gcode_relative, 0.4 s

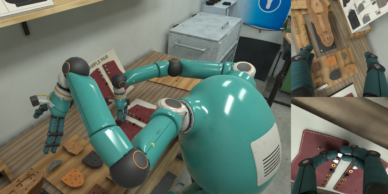R 413 243 849, 0 0 -100, 71 -71 0, 6, tips 0 -13 130, 12 10 130, -12 12 131. L 244 625 1129, 20 54 -82, 98 -7 19, 126, tips 0 75 145, 12 -74 147, -12 -74 147. Base. Camera -338 676 1611, 64 -50 -58, -62 -79 0

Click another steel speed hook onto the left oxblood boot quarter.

T1 G91 G1 X-0.6 Y0.1 Z-0.2 A0.0 B0.0 C0.0 S16.2
T1 M100 (thumb) 0.0 -6.7 -0.1
T1 M100 (index) 0.0 5.2 -0.1
T1 M100 (middle) 0.0 6.7 0.1
